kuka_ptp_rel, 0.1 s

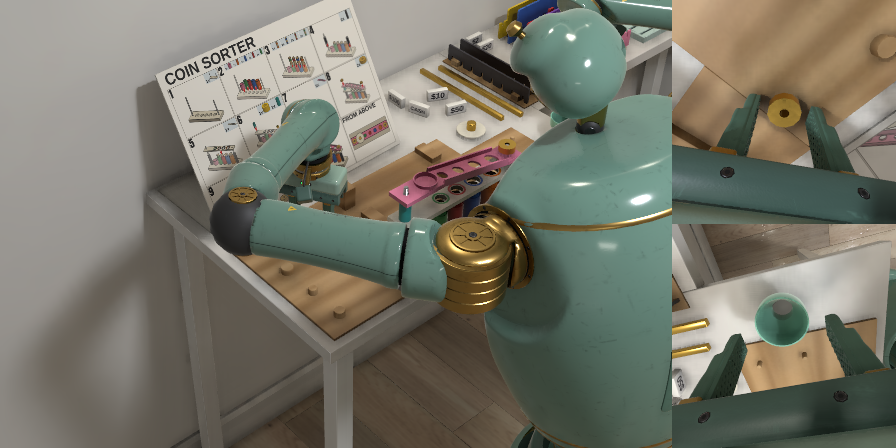R joints 110 77 -87 121 -125 117 95, 443 -359 83, 0 0 -100, -100 0 0, 75. L joints 107 39 -97 102 121 -101 35, 536 174 19, 1 0 -100, 86 51 1, 44. Torso joints 184. Base. Camera -605 1068 1241, 59 -49 -64, -64 -77 0

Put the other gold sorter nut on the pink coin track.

L: PTP_REL {A1 -0.07, A2 -0.01, A3 0.00, A4 -0.09, A5 -0.07, A6 0.04, A7 -0.09}
